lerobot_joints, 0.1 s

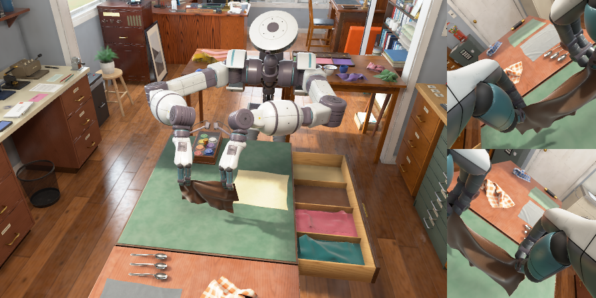R joints 120 48 -75 84 66 -68 31, 930 -288 991, 4 -1 -100, 99 11 3, 0, tips 21 52 152, 28 70 154, 7 66 153. L joints 126 12 -83 74 57 -75 58, 927 -125 990, 4 0 -100, -99 10 -4, 0, tips 17 -55 150, 26 -69 154, 4 -69 154. Torso joints 326. Base. Camera 1984 13 1849, -83 -12 -55, -14 99 0
{"right_j1.pos": 120.5, "right_j2.pos": 47.9, "right_j3.pos": -75.0, "right_j4.pos": 84.3, "right_j5.pos": 66.4, "right_j6.pos": -68.4, "right_j7.pos": 30.8, "right_grip.pos": 0, "right_thumb_x.pos": 21.2, "right_thumb_y.pos": 51.7, "right_thumb_z.pos": 151.6, "right_index_x.pos": 28.1, "right_index_y.pos": 69.7, "right_index_z.pos": 154.0, "right_middle_x.pos": 6.6, "right_middle_y.pos": 66.0, "right_middle_z.pos": 153.0, "left_j1.pos": 125.9, "left_j2.pos": 12.1, "left_j3.pos": -83.3, "left_j4.pos": 73.9, "left_j5.pos": 56.6, "left_j6.pos": -75.5, "left_j7.pos": 58.4, "left_grip.pos": 0, "left_thumb_x.pos": 16.9, "left_thumb_y.pos": -55.2, "left_thumb_z.pos": 150.3, "left_index_x.pos": 25.5, "left_index_y.pos": -69.1, "left_index_z.pos": 154.1, "left_middle_x.pos": 4.4, "left_middle_y.pos": -69.3, "left_middle_z.pos": 153.9, "t1.pos": 325.7, "forward.pos": 0.0, "left.pos": 0.0, "turn_left.pos": 0.0}

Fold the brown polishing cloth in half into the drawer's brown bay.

{"right_j1.pos": 120.7, "right_j2.pos": 47.3, "right_j3.pos": -75.5, "right_j4.pos": 87.7, "right_j5.pos": 65.3, "right_j6.pos": -69.7, "right_j7.pos": 34.8, "right_grip.pos": 0, "right_thumb_x.pos": 26.2, "right_thumb_y.pos": 84.3, "right_thumb_z.pos": 135.5, "right_index_x.pos": 29.0, "right_index_y.pos": 45.9, "right_index_z.pos": 142.9, "right_middle_x.pos": 6.8, "right_middle_y.pos": 56.7, "right_middle_z.pos": 148.0, "left_j1.pos": 125.8, "left_j2.pos": 16.0, "left_j3.pos": -83.1, "left_j4.pos": 78.7, "left_j5.pos": 57.2, "left_j6.pos": -76.5, "left_j7.pos": 58.9, "left_grip.pos": 0, "left_thumb_x.pos": 25.6, "left_thumb_y.pos": -84.5, "left_thumb_z.pos": 136.1, "left_index_x.pos": 29.2, "left_index_y.pos": -44.9, "left_index_z.pos": 143.1, "left_middle_x.pos": 6.1, "left_middle_y.pos": -57.7, "left_middle_z.pos": 148.5, "t1.pos": 324.4, "forward.pos": 0.0, "left.pos": 0.1, "turn_left.pos": 0.0}
